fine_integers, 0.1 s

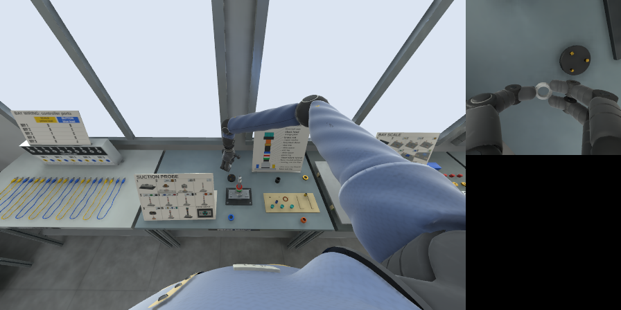R 825 -96 45, 1 1 -100, -79 62 0, 21, tips 0 -24 158, 15 19 160, -15 20 160. Base. Head -9 48. Camera 138 -17 947, 66 -10 -75, -16 -99 0
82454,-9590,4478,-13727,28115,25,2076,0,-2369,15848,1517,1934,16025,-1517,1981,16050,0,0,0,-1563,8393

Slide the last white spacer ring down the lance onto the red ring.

79598,-9719,8439,-14735,27685,132,622,0,-1952,15698,1517,1437,15828,-1517,1381,15850,-2,-1,0,-1561,8393
